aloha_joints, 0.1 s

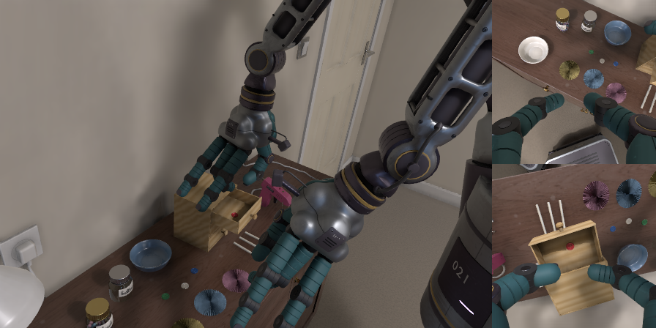R joints -14 38 -41 114 23 25 -74, 612 -367 207, 10 5 -99, 82 57 11, 40, tips 0 -35 208, 37 164 207, 0 33 211, -37 163 207. L joints -44 43 -27 133 1 -19 93, 629 -47 247, 51 -21 -83, -32 -95 4, 32, tips 0 31 232, 37 -162 209, 0 -29 235, -37 -162 209. Torso joints 230. Camera 822 487 799, -22 -83 -51, -98 19 10
[-0.760, 0.755, -0.470, 2.314, 0.012, -0.326, 1.626, 0.16, 0.000, 0.031, 0.232, 0.037, -0.162, 0.209, 0.000, -0.029, 0.235, -0.037, -0.162, 0.209, -0.248, 0.668, -0.721, 1.993, 0.398, 0.438, -1.285, 0.20, 0.000, -0.035, 0.208, 0.037, 0.164, 0.207, 0.000, 0.033, 0.211, -0.037, 0.163, 0.207, 0.230]

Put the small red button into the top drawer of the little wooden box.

[-0.759, 0.755, -0.469, 2.314, 0.011, -0.328, 1.626, 0.16, 0.000, 0.031, 0.232, 0.037, -0.165, 0.206, 0.000, -0.028, 0.235, -0.037, -0.165, 0.206, -0.348, 0.602, -0.801, 2.028, 0.341, 0.463, -1.229, 0.22, 0.000, -0.038, 0.209, 0.037, 0.164, 0.207, 0.000, 0.035, 0.211, -0.037, 0.164, 0.207, 0.230]
